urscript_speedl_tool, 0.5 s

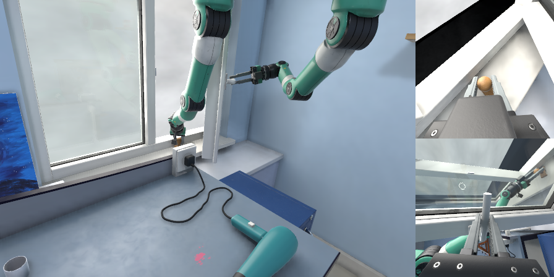R 128 149 1137, -95 26 -15, 27 96 -1, 17. L -125 534 1275, 1 74 67, 100 0 -2, 30. Base. Camera 587, 3 37 93, 100 -8 0

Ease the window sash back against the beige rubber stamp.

speedl(in_tool([0.000, 0.000, 0.000, 0.00, 0.00, 0.00]), a=5) # right
rq_move(224) # right
speedl(in_tool([-0.001, 0.000, 0.002, -0.01, 0.00, -0.01]), a=5) # left
rq_move(65) # left
set_base([0.000, 0.000, 0.000])
